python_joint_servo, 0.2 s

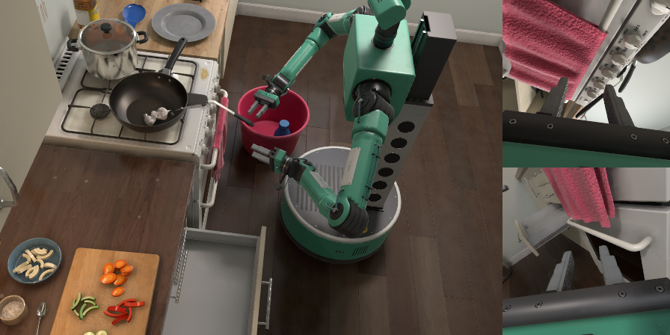R joints 21 51 -68 105 -160 -12 -149, 476 -95 626, 49 86 -17, 83 -52 -21, 36. L joints 38 75 -94 133 -72 -53 47, 453 250 776, 92 -38 -2, 11 21 97, 50. Torso joints 499. Camera 464 1540 2291, 0 -62 -78, -99 -9 8
right.servo_j([0.367, 0.885, -1.194, 1.839, -2.794, -0.213, -2.593])
right.gripper.move(0.036)
left.servo_j([0.662, 1.312, -1.639, 2.319, -1.248, -0.929, 0.813])
left.gripper.move(0.050)
torso.move(0.499)

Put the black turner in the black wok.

left.servo_j([0.587, 1.173, -1.591, 2.368, -1.178, -1.136, 0.981])
